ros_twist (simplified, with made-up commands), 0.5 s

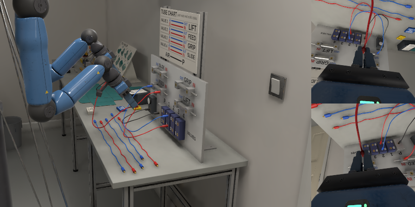R 471 -65 235, 58 0 -82, 0 100 0, 10. L 458 154 318, 57 1 -82, -1 100 0, 11. Base. Camera 29 -1515 734, 34 89 -31, 94 -35 2

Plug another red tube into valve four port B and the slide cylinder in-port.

right_twist: {linear: {x: 0.190, y: 0.001, z: -0.120}, angular: {x: 0.00, y: 0.00, z: 0.00}}
right_gripper: {position: 0.000}
left_twist: {linear: {x: 0.111, y: 0.036, z: 0.054}, angular: {x: 0.00, y: 0.00, z: -0.02}}
left_gripper: {position: 0.000}
cmd_vel: {linear: {x: 0.000, y: 0.000}, angular: {z: 0.000}}
